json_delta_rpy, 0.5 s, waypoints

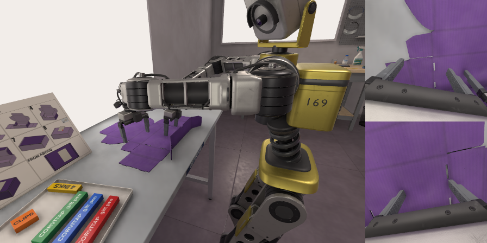R 494 -116 16, 15 1 -99, 5 -100 0, 109. L 558 85 66, -1 -4 -100, -30 -95 4, 108. Base. Camera 49 643 438, 41 -82 -40, -90 -43 -3

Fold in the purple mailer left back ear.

{"right": {"position": {"x": -3.9, "y": -1.8, "z": -18.9}, "rotation": {"roll": 0.0, "pitch": 0.9, "yaw": 0.8}, "grip": 1.00}, "left": {"position": {"x": 30.1, "y": 4.2, "z": -41.1}, "rotation": {"roll": -0.6, "pitch": 0.6, "yaw": 19.0}}}
